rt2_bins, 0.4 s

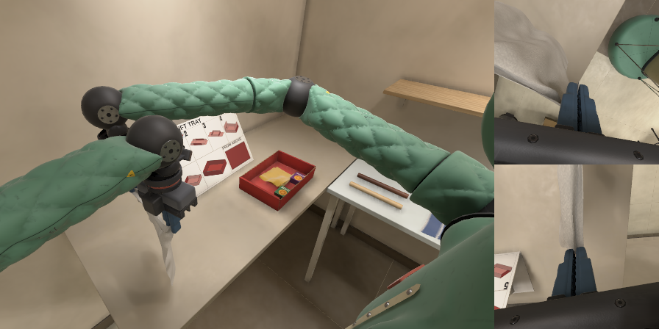R 696 270 290, -3 0 -100, -32 95 1, 2. L 515 235 288, 1 0 -100, -91 -41 -1, 2. Base. Camera 150 326 701, 64 -50 -58, -60 -80 3

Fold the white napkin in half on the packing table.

0 128 128 128 128 128 128 251 128 128 128 128 128 128 255 128 128 128
